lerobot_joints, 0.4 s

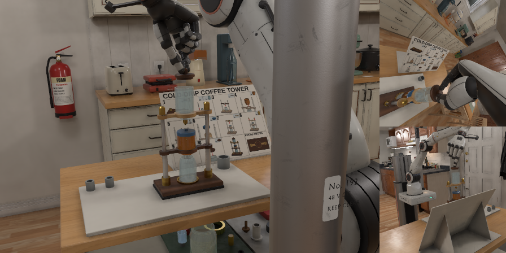R joints -13 30 50 -78 114 13, 702 -1 388, -23 -21 -95, 67 -75 0, 3, tips 22 49 176, 23 83 178, 9 64 89, -14 61 80, -32 59 72. Torso joints 479. Camera -254 313 466, 92 -31 -25, -33 -94 -4
{"j1.pos": -13.0, "j2.pos": 30.3, "j3.pos": 49.9, "j4.pos": -78.0, "j5.pos": 113.9, "j6.pos": 12.9, "grip.pos": 2, "thumb_x.pos": 21.8, "thumb_y.pos": 49.5, "thumb_z.pos": 176.5, "index_x.pos": 23.3, "index_y.pos": 83.0, "index_z.pos": 178.0, "middle_x.pos": 9.4, "middle_y.pos": 64.4, "middle_z.pos": 89.0, "ring_x.pos": -14.1, "ring_y.pos": 61.0, "ring_z.pos": 79.5, "little_x.pos": -31.5, "little_y.pos": 59.4, "little_z.pos": 71.9, "t1.pos": 479.4}

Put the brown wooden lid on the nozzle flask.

{"j1.pos": -13.2, "j2.pos": 29.7, "j3.pos": 53.2, "j4.pos": -76.6, "j5.pos": 111.3, "j6.pos": 16.0, "grip.pos": 0, "thumb_x.pos": 22.8, "thumb_y.pos": 54.5, "thumb_z.pos": 174.5, "index_x.pos": 23.1, "index_y.pos": 78.5, "index_z.pos": 176.5, "middle_x.pos": 9.4, "middle_y.pos": 63.4, "middle_z.pos": 90.0, "ring_x.pos": -14.1, "ring_y.pos": 60.5, "ring_z.pos": 81.0, "little_x.pos": -30.5, "little_y.pos": 58.9, "little_z.pos": 73.5, "t1.pos": 479.4}
